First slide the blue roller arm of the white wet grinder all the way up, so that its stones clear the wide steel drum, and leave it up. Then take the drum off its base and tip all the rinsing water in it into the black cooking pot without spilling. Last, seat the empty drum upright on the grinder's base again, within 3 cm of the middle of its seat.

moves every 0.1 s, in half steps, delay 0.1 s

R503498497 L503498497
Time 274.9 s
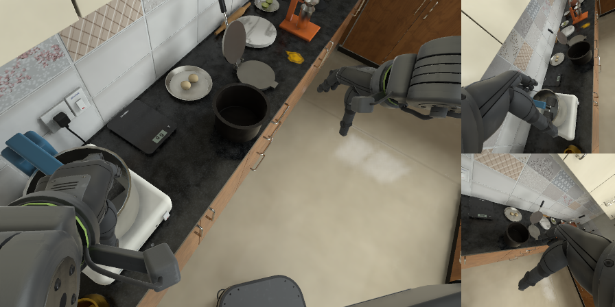C561 R556590328500600500480500598081t513490603i518589604m503589605r489590602l476588586e636550287 L472579275501600500520500402081t513510603i518411604m503411605r489410602l476412586e481572187

R503504497 L503502497
R503516497e498516499 L503514497e500516500
R503534499e500534500 L503532499e499534502
R503550499e499550502 L503550499e498550499
R503560499e501554503 L503562499e496558498
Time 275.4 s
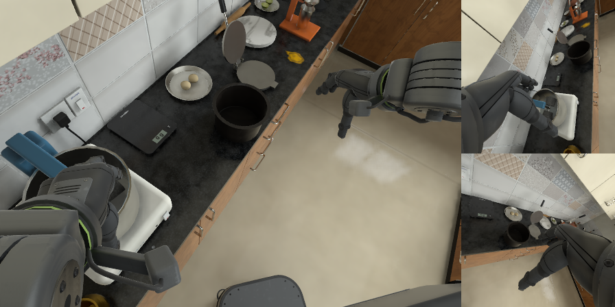C561 R556593328500600500480500598081t513490603i518589604m503589605r489590602l476588586e636554287 L472583275501600500520500402081t513510603i518411604m503411605r489410602l476412586e481576187

R503558497e501554503 L503560497e497558497
R503556497e499554502 L503556497e498556499
R503554497e500554500 L503552497e500554500
R503552497e498554499 L505552498e499554502
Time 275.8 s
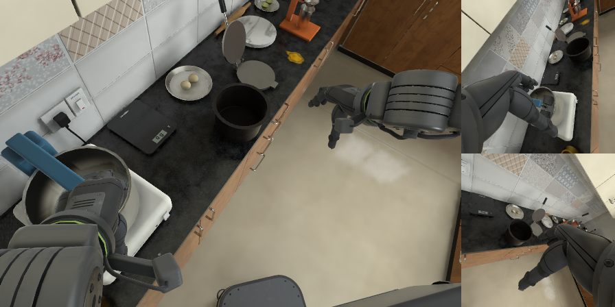C561 R556602328500600500480500598081t513490603i518589604m503589605r489590602l476588586e636561287 L472592275501600500520500402081t513510603i518411604m503411605r489410602l476412586e480584186

R503552499e498554499 L505552498e499554502
R503550499e498554499 L503548497e499552502
R503540499e499552497 L503540499e503546503
R503524497e499536497 Le503530503
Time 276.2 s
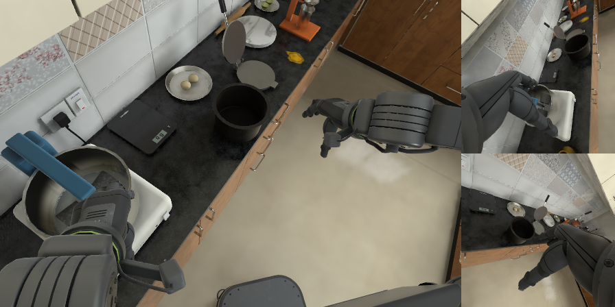C561 R556611328500600500480500598081t513490603i518589604m503589605r489590602l476588586e636570287 L472601275501600500520500402081t513510603i518411604m503411605r489410602l476412586e480593186

hold
hold
L503500497
hold
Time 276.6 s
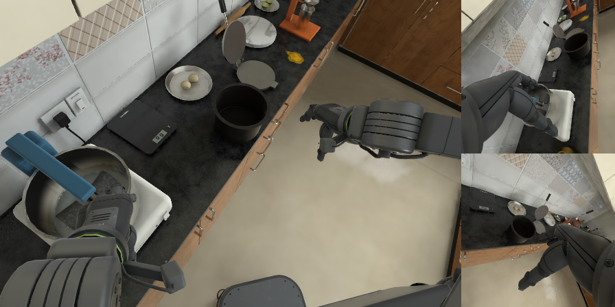C561 R556614328500600500480500598081t513490603i518589604m503589605r489590602l476588586e636575287 L472604275501600500520500402081t513510603i518411604m503411605r489410602l476412586e481596187

R503500499
hold
R504502502t500505501i500495501m500495500r500495500l500497502 L501502503502500501500t500495501i500505501m500505500r500505500l500503502
R506504507502498501500t500510501i500490501m500489500r500489500l500492504e503500499 L496510509506498502500t500490501i500510501m500511500r500511500l500508504e504498495
R506510518504494502500t500511501i500488501m500488500r500488500l500491504e506502500 L486524522511496505500t500489501i500512501m500512500r500512500l500509504e500504496
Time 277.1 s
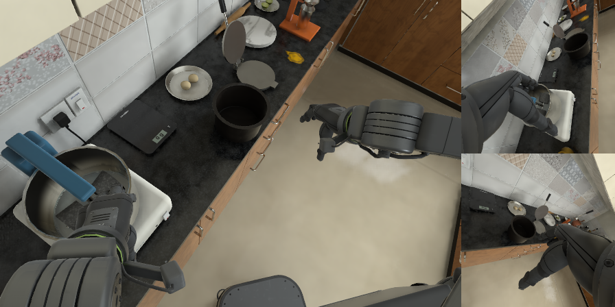C561 R556615328500600500480500598077t513494604i518584605m503585605r490585602l476585588e636575287 L472604276501600501520501402077t513506604i518416605m503415605r490415602l476415588e481596187

R509520530506490502500t500512500i500488500m500488500r500488500l501491504e511508509 L476540538517494507500t500495500i500506500m500502500r500506500l500505502e491514496
R510528543507486505500t500510501i500496501m500498500r500495500l501496502e519516521 L467556553524494510500t500487501i500505501m500502500r500505500l501504502e481526499
R510538558508482506500t500501500i500501500m500499500r500499500l500495502e524524532 L458572569530492512500t500499500i500501500m500502500r500502500l500503501
R512544570510478506500t500501500i500501500m500499500r500498500l500497501 L452580580533490514500t500497500i500503500m500505500r500503500
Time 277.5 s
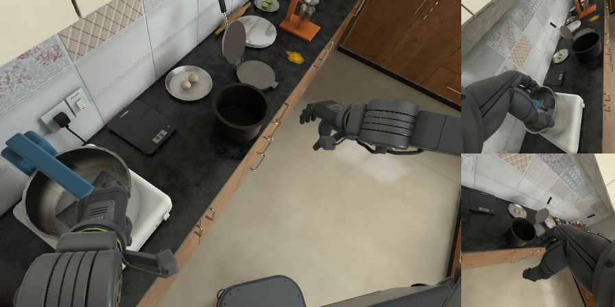C561 R557618334498600503474497597057t513506605i518574606m503576605r490575602l477577591e638576288 L467611283497599510523511403061t513496605i518424606m503420605r490423602l477421590e480598186

R513552577512476507500t501519497i500490499m500493499 L448580589535488515500t500500499i500498500m500501500r500502500
R514556580514476508500t500499500i500501500m500499500r500499500 L445572596535490515500t501479498i500509500m500505500
R508558579514476508500t500498500i500499500m500498500r500499500 L442562602535490515500t500501500i500500499m500502500
R503562577512476507500 L441546610533492514500t500504500i500501499l501502501
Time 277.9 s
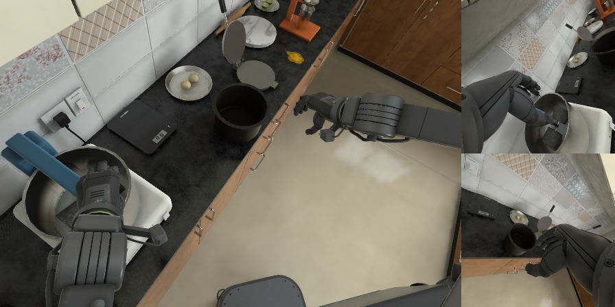C561 R559627347494599509462490592047t513512605i518572606m503573605r490573602l477574592e642582296 L457624298488595528527530409048t513487604i518428606m503425605r490425602l476424591e475601190

R496566576512478507500 L441528616531492513500
R489570573512480507500 L441516621530492512500i500499500
R485572572510482506500e487548542 L441510625530492512500l500499500e450532605
R480572568510482506500 L442508623530492510500e453544608
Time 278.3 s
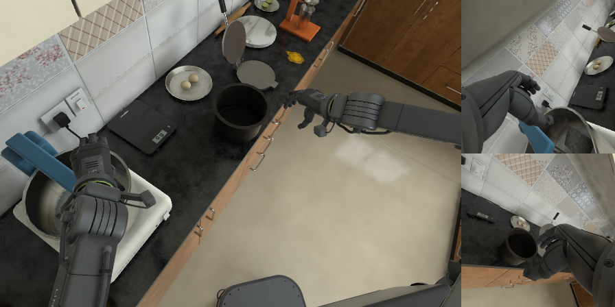C561 R557639361489598514450482584053t513507605i518572606m503572605r490573602l477574592e643592305 L446629321479587544528548417057t513495605i518426605m503426605r490425602l477425592e466604207

R478572564509482504500 L439508620532490511500e458550606
R474574563509484504500 L448514589534490512500e457580577
R474574563508484506500 L465526531540488514500
R477570560510486506500 L489530474540488514500
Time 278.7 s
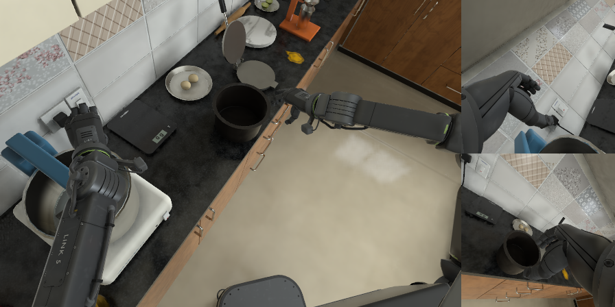C561 R553650372486597517443478579053t513507605i518572606m503572605r490573602l477574592e640598310 L438631338472579555529561426057t513495605i518426605m503426605r490425602l477424591e461609220

R480562552508486506500e482544523 L514526434536490513500e473776467
R483556547508488506500e471558529 L533522416530492510500e507782477
R482560549507488505500 L539524397527490509500e542754472
R479570550507490505500 L538530382526490511500e569710453
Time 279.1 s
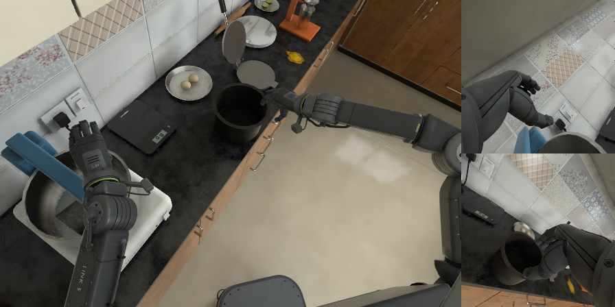C561 R548661380481596520437473573053t513507605i518572606m503572605r490573602l477574592e636607316 L440635329465565567527576441057t513495605i518426605m503426605r490425602l477424591e456648216

R478572543507492505500 L535530369526488511500e588678435
R479570530506494502500e466572520 L527534362526488511500e603648419
R484564517504496502500e474562515 L506530370522490509500
R490558509e482554512 L484524392515492506500
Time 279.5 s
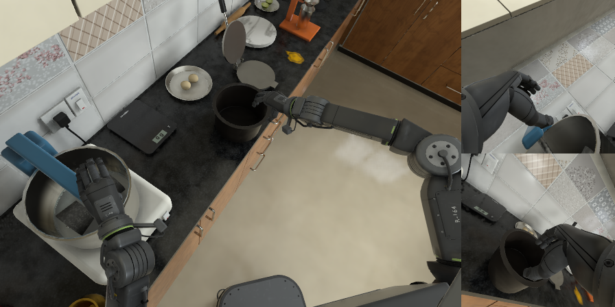C561 R545673388479595522434470569053t513507605i518572606m503572605r490573602l477574592e630619320 L445640309458552574525586455057t513495605i518426605m503426605r490425602l477424591e468680207

R494546504e488542508 L470514420
R497536503e493536506 L468508448
R499524502e496528505 L474504468
hold
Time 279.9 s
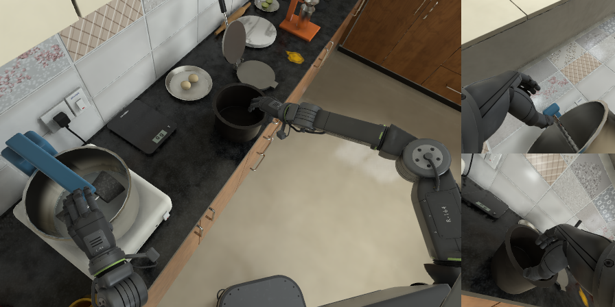C561 R543681389479595522434469568053t513507605i518572606m503572605r490573602l477574592e628628322 L440643296455547576525588459057t513495605i518426605m503426605r490425602l477424591e479687194

hold
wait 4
R503498497
R506496496 L505498498
hold
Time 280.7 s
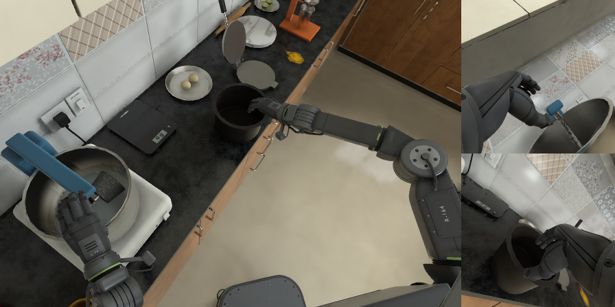C561 R543682389478595522434469568053t513507605i518572606m503572605r490573602l477574592e629628322 L439643295455548575525588459057t513495605i518426605m503426605r490425602l477424591e479687193

hold
L503496497
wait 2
R502500496
R503506497 L501500503
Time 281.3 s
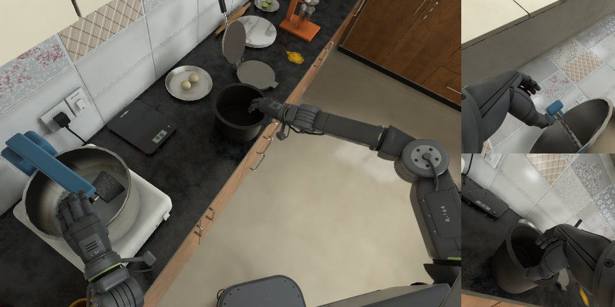C561 R543681389478595522434469568053t513507605i518572606m503572605r490573602l477574592e629628322 L440642295455548575525588459057t513495605i518426605m503426605r490425602l477424591e479687193

R503516497 L500504506
R503530499 L494508515
R503544499 L491510522
R501556498 L487514527
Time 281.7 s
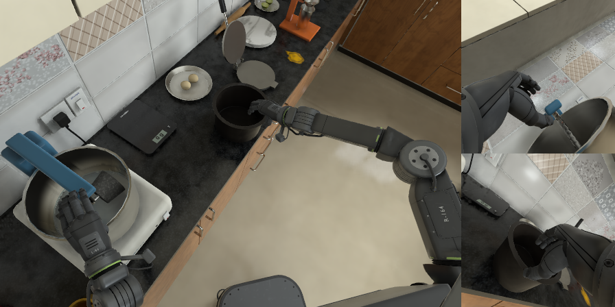C561 R544686389478595522434469568053t513507605i518572606m503572605r490573602l477574592e628630322 L438644297455547575525588459057t513495605i518426605m503426605r490425602l477424591e479687195

R501562498 L485516531502502501500
R500562496 L486518529
R502560496 L488518528
R502552494 L490514524
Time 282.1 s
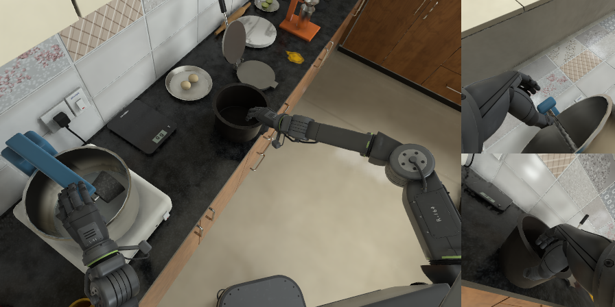C561 R543695389479595522434469568053t513507605i518572606m503572605r490573602l477574592e627635322 L436647302455547576524588460057t513495605i518426605m503426605r490425602l477424591e478688198

R504544495 L492512520
R502534494 L495508517
R503522497 L497506512
R503514497 L500502506
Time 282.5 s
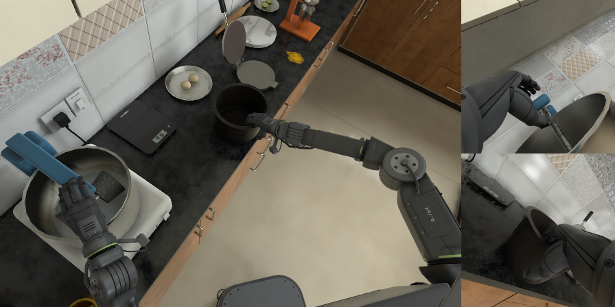C561 R543702388478595522434469568053t513507605i518572606m503572605r490573602l477574592e626641322 L434649306455547576524588460057t513495605i518426605m503426605r490425602l477424591e477689201

R503504499
hold
hold
hold
Rt500504500i500497500m500495500r500495500l500496500 Lt500495500i500505500m500505500r500505500l500505500
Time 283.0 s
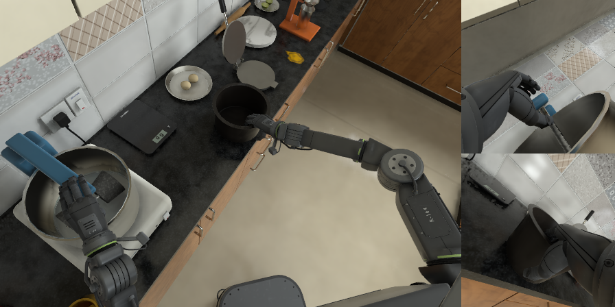C561 R543704389478595522434469568053t513507605i518572606m503572605r490573602l477574592e626642322 L434649306455547576524588460057t513495605i518426605m503426605r490425602l477424591e477689202

hold
Rm500495500r500495500l500496500 Li500505500m500505500r500505500l500505500
Rt500504500i500497500m500495500r500495500l500497500 Lt500496500i500505500m500505500r500505500l500504500
Rt500504500i500496500m500495500r500495500l500496500 Lt500496500i500505500m500505500r500505500l500505500
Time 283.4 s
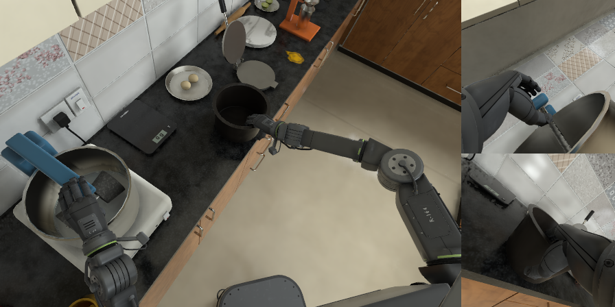C561 R543704389478595522434469568044t513511605i518569606m503566605r490567602l477569592e626642322 L434649306455547576524588460046t513490605i518432605m503431605r490431602l477430592e477689202

Rt500504500m500495500r500495500 Lt500496500i500505500m500505500r500505500l500505500
Rt500504500i500495500m500495500r500495500l500496500 Lt500496500i500505500m500505500r500505500l500505500
Rt500504500i500494500m500495500r500495500l500496500 Lt500496500i500505500m500505500r500505500l500505500
Rt500505500i500494500m500495500r500495500l500496500 Lt500496500i500505500m500505500r500505500l500505500
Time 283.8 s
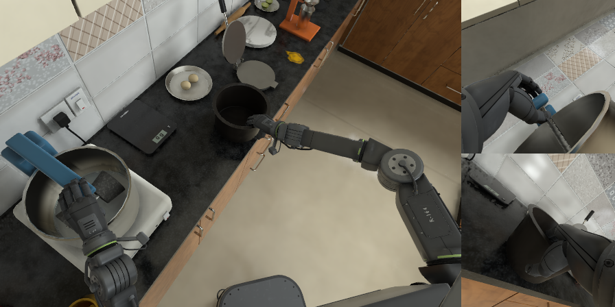C561 R543704389478595522434469568033t513515605i518563606m503560605r490561602l477564592e626642322 L434649306455547576524588460035t513486605i518438605m503438605r490437602l477437592e477689202

Rt500505500i500493500m500495500r500495500l500496500 Lt500496500i500505500m500505500r500505500l500505500
Rt500505500i500493500m500495500r500495500l500496500 Lt500495500i500505500m500505500r500505500l500505500
Rt500505500i500493500m500495500r500495500l500496500 Lt500495500i500500499m500501500r500505500l500505500
Rt500505500i500498500m500495500r500495500l500495500 Lt500495500i500499500r500505500l500505500
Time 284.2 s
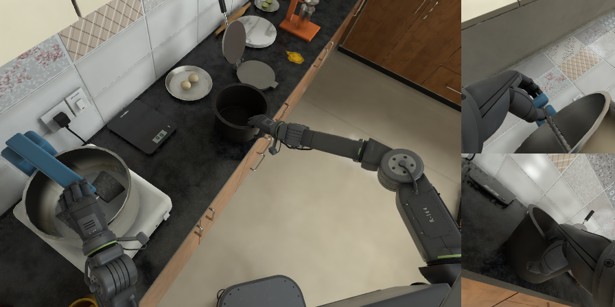C561 R543704389478595522434469568023t513520605i518557606m503555605r490555602l477560592e626642322 L434649306455547576524588460028t513481605i518441606m503441606r490443602l477442592e477689202

Rt500505500i500500499m500495500r500495500l500495500 Lt499495500m500499499r500501500l500505500
Rt500506500m500495500r500495500l500494500 Lt499495500l500505500
Rt499506500m500497500r500494500l500494500 Lt500495500r500500499l500505500
Rt499506499m500500499r500494500l500494500 Lt501492498i500505499m500503500r500503499l500497500
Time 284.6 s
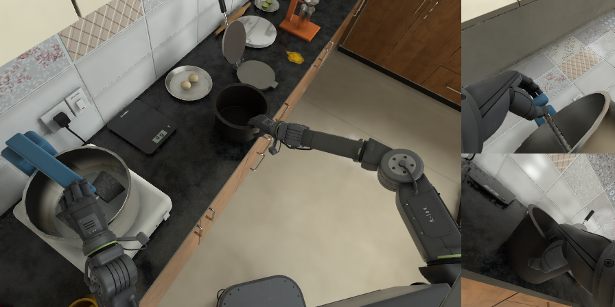C561 R543703389478595522434469568013t513527605i518556605m503550606r490548602l476553592e626642322 L434649306455547576524588460024t513476605i518440606m503440605r489443603l477449592e477689202

Rt500506499i500501500m500500499r500494500l500494500 Lt503475490i499515496m500508498r500504499
Rt500505499r500499499l500494500 Lt505462478i499523492m500513496r501506498
Rt500504500r500500499l501495500 Lt506460475i499524491m500514495r501507498
Rt500503500l501499499 Li500525490m501515494l500501500
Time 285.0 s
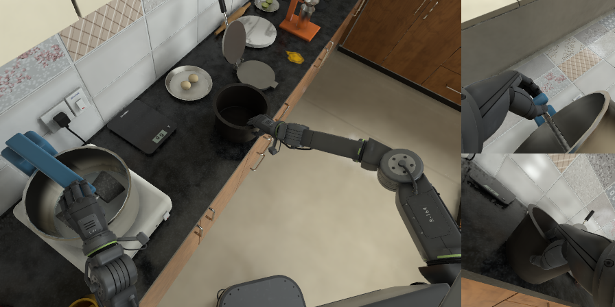C561 R543704389479595522434469568007t513534604i518557605m503550605r489546602l476546592e626642322 L434649306455546576523589460019t513473604i516443605m503441605r490443602l477445592e477689202

Rt500503500 Lt506461475
Rt500503499i500498500m500498500r500502500l500504499
Rt502517493i500490498m500494498l500503500
Rt505530482i499482494m500490496r500500499l500501500
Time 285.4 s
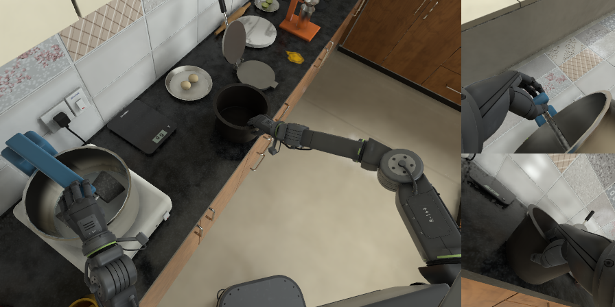C561 R543704389479595522434469568003t513537604i518556605m503550605r489547602l477548591e626642322 L434649306455545577523589461019t515473604i523443605m505441605r490443602l477446592e477690202

Rt507536472i499478490m501487493r501494498l500498500
R503498497t506534473
Rt505533475i499479490m501486493
Rt504532475l500498500
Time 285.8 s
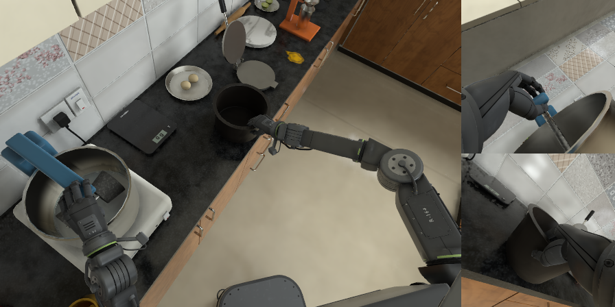C561 R543704389479595522434469568000t515542602i519552604m505548605r490545602l477548591e626642322 L434649306454545577523589462018t514473604i523443605m505441605r490443602l477446592e478690202

Rt503532475l500499500
Rr500497499
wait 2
Ri497478490r500498499l501500500
R503494497 L505494498
R503486497 L504488500
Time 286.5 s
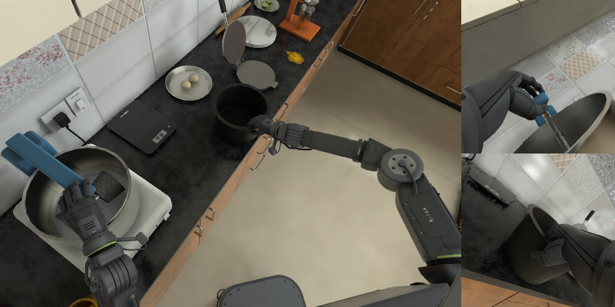C561 R543704388479595522434469568000t515542602i519552604m502547605r489545602l477547592e626642322 L434649306454545577523589462018t514473604i523443605m505441605r490443602l477446592e478690202

R502476494t502531476i500479490l499499500 L505478498i494525489
R496464488 L505466498
R488464471 L506450496t505458475i496522491
R475470451 L507432494t506456474m500510496r500504499
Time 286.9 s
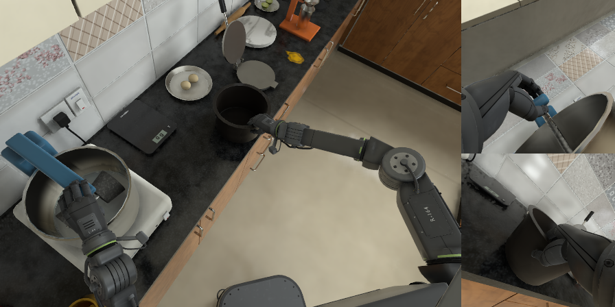C561 R543701388479595522434470569000t516541602i519552604m502546605r489545602l477547592e627640322 L434649307455546577524589461019t513477604i517447604m504445604r490446601l477446592e477689203

R466474432t499533475l501500500 L508412490
R462480419 L512394492t504449472i495513494r500502500
R460486414 L516372487i493510495m499503499r500502500
R456490412 L514368486
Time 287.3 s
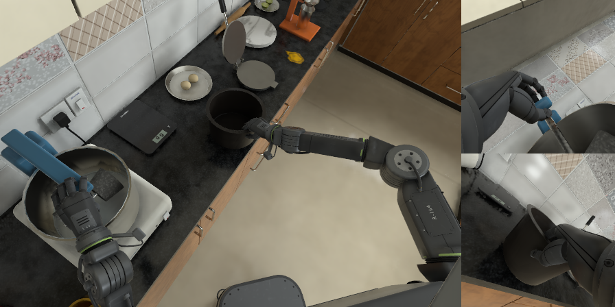C561 R537698379480596521434471569000t517541602i521551604m502546605r489544601l478548592e628639323 L433641307455546576524589461019t516484605i523454602m504452601r490450600l477446592e473685204

R452494413t498533475i496480490l501498499 L512372488i496512494r500502500
R451494410 L508382486
R453494411 L509390484i499512494r499500500
R457494417i500480491m502488493l498499500 L509396484r500498501
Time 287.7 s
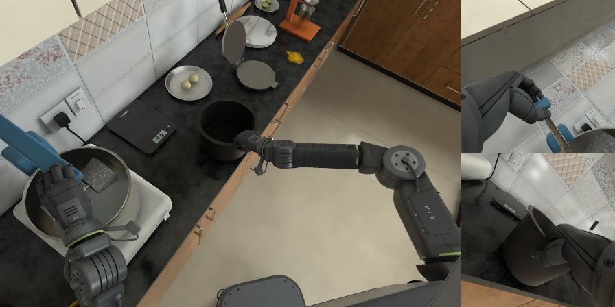C561 R528698365479596521434471569000t516541602i517551604m502546605r489544601l479547591e625640322 L433626307455546577524589461020t514484605i518453602m503452602r490452601l477446592e466675207

R459496422 L511406485r500497501e468434510
R465498429t498532475r501499499 L511414485r500498501e472440504
R474506444t499532476m504487492l499501500 L511422485e476444505
R485518459 L511428485r500501499e480450507
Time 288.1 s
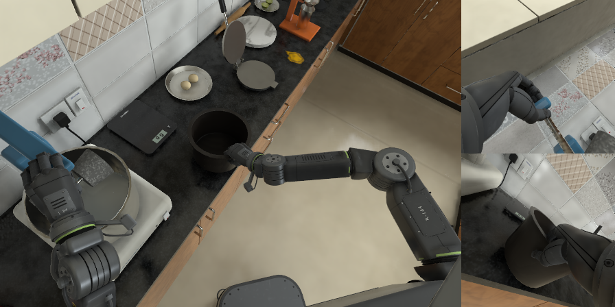C561 R520698353479596521434471569000t515541602i515551604m501546604r489544601l477546591e619642321 L433615307455546577524589461019t514484605i516454602m503451602r490450601l477446592e461667209

R497524477506500502500t498532476r500497499l500502500 L511434485r500501500e482456506
R502522486 L512442488e484452506
R506516490l500499500 L512450488r500501500
Rr501499499 Lr500499500
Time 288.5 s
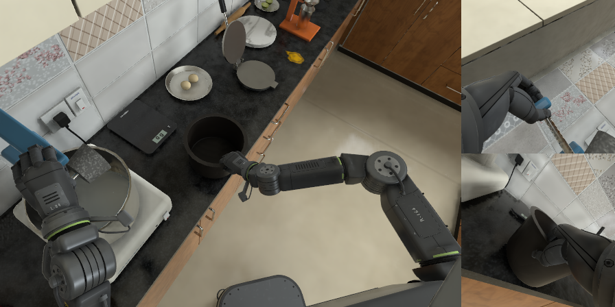C561 R517702348479595522434470568000t514542602i515551604m501546605r490544601l477548591e617645321 L433609307455546577524589461019t514484605i516454602m503451602r490451601l477446592e460662210

Lr500498500
Rt498531477l500501500 L510468487
R506496496i502479490m503486491r500497499 Lr500501500
Lr500504499
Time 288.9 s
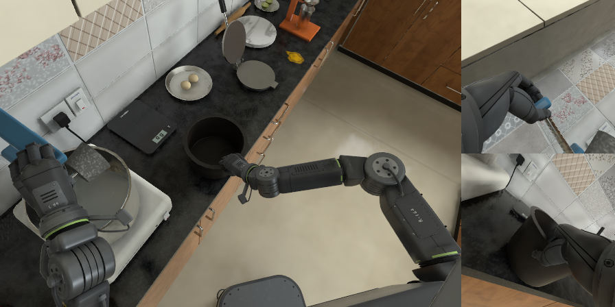C561 R517704348479595523434469568000t514542602i514552604m501546605r490544601l477546591e617646320 L433608307455546577524589461019t514484605i516454602m503451602r490449601l477446592e459661210

R506496496m502486492l500499500 L510468487
Rm500488493r500498499 L510466487r500499500
Rt496532476m499489494r500499500 L510462487r500496501
L510460487
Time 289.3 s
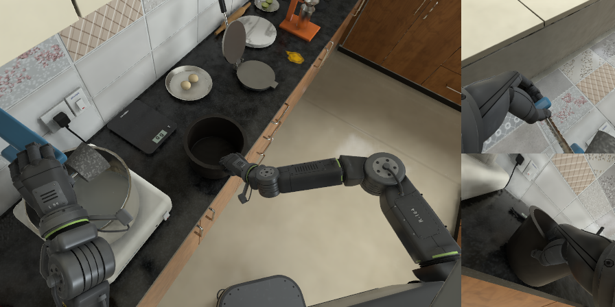C561 R517704348479595523434469568000t516542602i518552604m507547605r490543601l477547591e617646320 L433608307455546577524589461019t514484605i516454602m503452602r490452601l477446592e459661210

L510460487r500501500
Ri498480490m497489494r500501500l500501500 Lr500504499
hold
Rt496531476m498488493 Lr500499500
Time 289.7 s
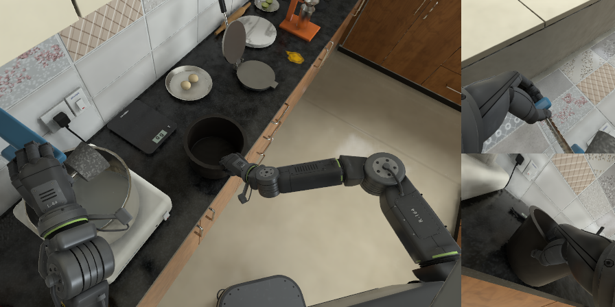C561 R517704348479595523434469568000t516542602i520552605m505547605r490544601l477547591e617646320 L433607307455546576524589461019t514485605i516454602m503452602r490452601l477446592e459660210

Rt496531477m500488493r501498499 Lr500496501
Rm502487492r501497499l500499500
Rm503486491r501496498 Lr500501500
R507492494504500502500 Lr500504499
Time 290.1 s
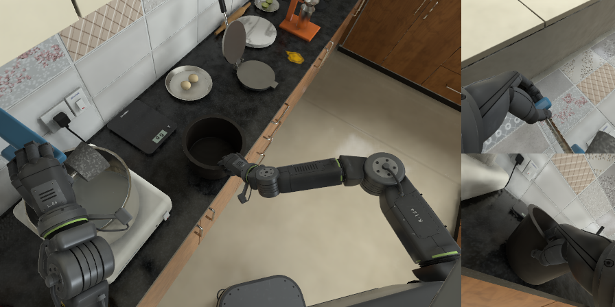C561 R517704348479595522434469569000t516542602i522552605m500546604r490544601l477547591e617646320 L433607307455546577524589461019t514485605i516454601m503452601r490449602l477446592e459660210

hold
Ri494478490m501488493l500501500 Lr500499500
Lr500495501
R507492494t495532476m499489494r500497499
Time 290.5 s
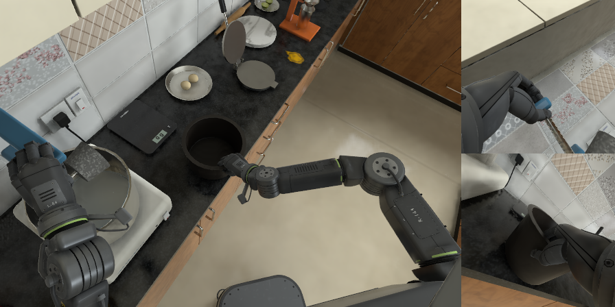C561 R517704348478595523434468568000t517541602i522552605m505547604r490544601l477547592e617646320 L433607307455546577524589461019t514485605i516454601m503452601r490452601l477446592e459660210

Rm498490495l500499500 Lt505447472r500501500
Lr500505498
Rt497531477m501487493
R506496496t497524485i498484494m501490495r500498499 L508480490t503459485i501508497m500501500r500501500
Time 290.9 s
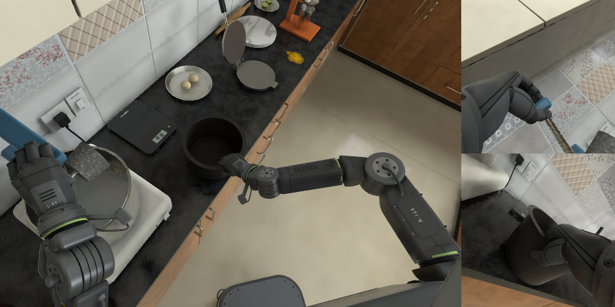C561 R517703348478595523434468568000t515542602i519552605m504547605r490544601l477547592e617646320 L433607307455546577524589461019t515485605i516454601m503452601r490450601l477446592e459660210

R506496496500500500500t498507497i499495499m499497499r500499500 L508488490t500487498i500502499r500498501
Rt499500500i500501500m497500500r500501500l500501500 L508494492t500501500i500499500m500499500r500496501l500499500
Rt500499500i500502500m499501500r500502500l500502500 L507500494t500502500m500499500r500496501l500498500
Rt500499499m499502499r500502500l500503500 L507508494t500501500i500498500m500497500r500496501l500497500
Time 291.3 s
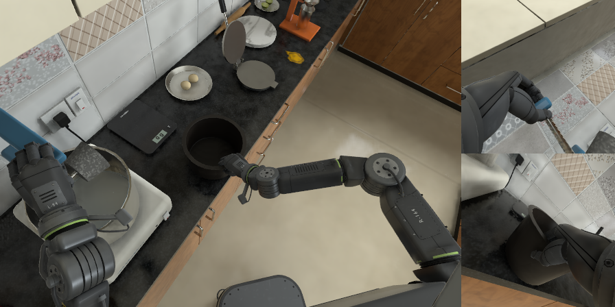C561 R518703348478595523434468568000t515539603i519553605m504549606r490545602l477547592e616646320 L434607306455545577523589461023t515488605i516453602m503452602r490450601l477446592e459661210

Rt500498499i500502500m499502499r500503500l500504500 L503512497t500501499i500497500m500497500r500496500l500497500
Rt499491500i500506500m499506499r500508500l500507500 L502510496t499503499i500491501m500491501r500491500l500492500
R500494500t498482502i500513500m499512500r500512500l498513500 L506500490t499506500i500482503m500485503r500486500l500486500
R502484501498498499500t498477502i499518500m500516500r500515501l499513501 L513490479t498509500i501472502m500476503r500482501l500484500
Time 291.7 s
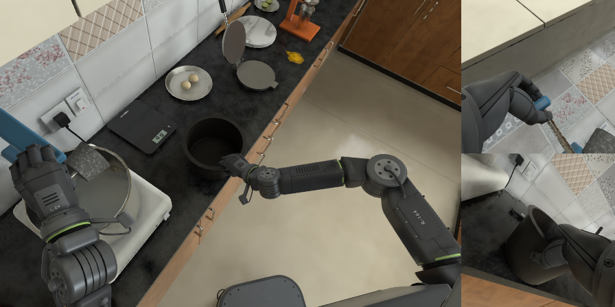C561 R518703347478595523434468568005t515537602i519557605m504552605r490549601l477552592e616647320 L434608306455546576524589460029t515489604i516448602m503447602r490445602l476442592e459662209

R502468501t498476502i499518500m500517501r500517501l499518500 L527474461t499509500i502475501m500480502r500485501l501486499
R504452500i499511500m500511500r500513500 L541470448501502503500t499506500i502488500r500488500
R505438498t499490500i499503500r500509500l501508499 L560490460502512512500i501499500l501496499
R505430498i500498500l501503500 L573518485502524520500l500498499
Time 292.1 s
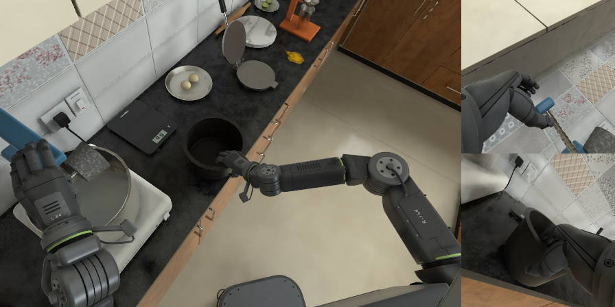C561 R518699348479595522434469568050t513511605i518577605m503570605r489568602l476571592e617644321 L437606301455547576524589460064t513499604i517420605m503424605r490425603l477423591e460663209

R507426494i500496500 L579544509504532528500t500499500
R508428490i500496500r500501500 L578556522505536530500t500499500e531554472
R511436489 L577560528506536533500e531544467
R514446488l500501500 L578562532506538533500
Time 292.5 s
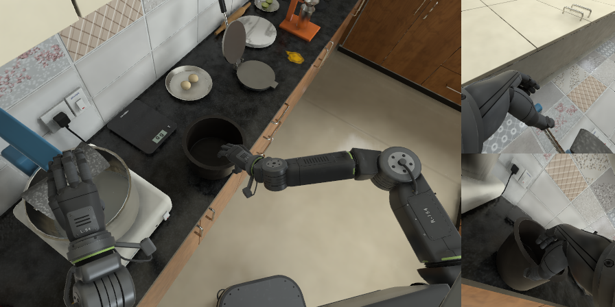C561 R519688347479595522433469568053t512507604i518574605m503572605r489572602l477574592e618636321 L449611301461540583506591459064t513499604i518423605m503423605r490422602l477424591e464672206

R513460490 L574564535504538532500
R509472493 L564566538500538526500
L539562536493536517500
R505492498 L518558534488534508500e479416457
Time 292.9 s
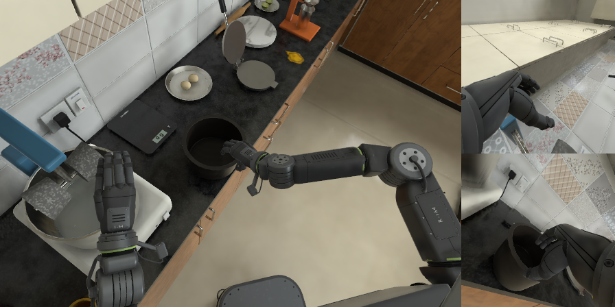C561 R520681346478595522433469568053t512507604i518572605m503572605r489572602l477575592e620632321 L462621307473532591480591463064t513499604i518423605m503423605r490422602l478424591e468675200

L496554531481530499500e477428482
L481552531475528492500e480466511
L472552532472528488500e482494538
L470552531470530488500
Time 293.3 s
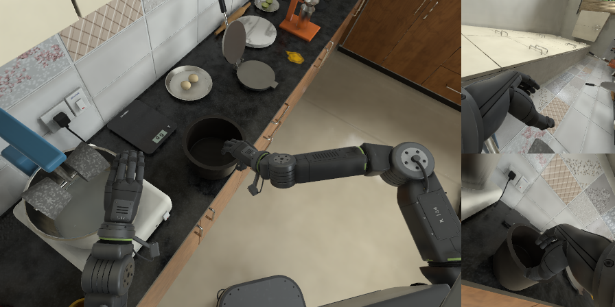C561 R520680346479595522433469568053t512507604i518572605m503572605r489572602l477575592e621631321 L462632312489540591472586458064t513499604i518423605m503423605r490422602l478424591e465664196

L471548527470530488500
L476542522474526489500
L482532518480520492500
L486522514485514494500
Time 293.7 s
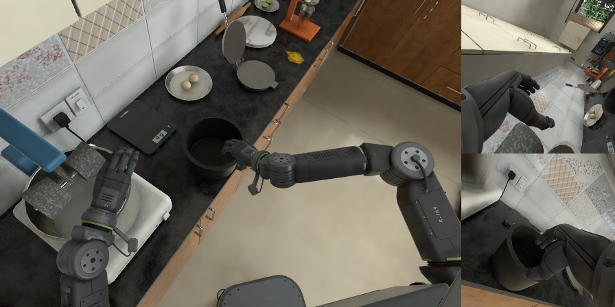C561 R520680346479595522433469568053t512507604i518572605m503572605r489572602l477575592e621631321 L458641317507555583470581449064t513499604i518423605m503423605r490422602l478424591e462664203

L492514510489508495500
hold
hold
L502498496500500500500
